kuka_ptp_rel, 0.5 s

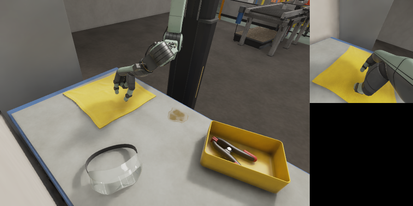R joints -29 8 100 -46 -109 112, 551 75 66, 34 -5 -94, -4 -100 4, 27, tips 19 24 149, 20 88 150, 8 53 90, -14 49 80. Torso joints 730. Camera 922 573 525, -60 -49 -64, -67 74 5

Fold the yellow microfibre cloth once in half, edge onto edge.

PTP_REL {A1 0.05, A2 -0.37, A3 -2.70, A4 0.66, A5 1.81, A6 2.59}
